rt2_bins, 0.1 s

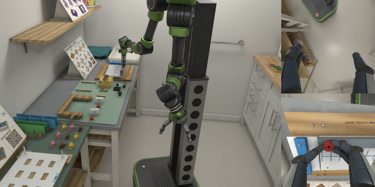R 241 -746 84, 1 3 -100, 13 99 3, 18, tips 0 -18 145, 12 17 146, -12 17 146. L 137 486 169, 0 -6 -100, -78 62 -4, 126, tips 0 75 145, 12 -74 147, -12 -74 147. Base. Camera 522 1501 949, -17 -87 -46, -98 18 3

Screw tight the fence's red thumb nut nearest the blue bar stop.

0 128 128 128 128 129 96 249 128 129 128 128 128 128 128 127 128 128 128 128 128 128 128 0 128 128 128 128 128 128 128 128 128 128 128 128
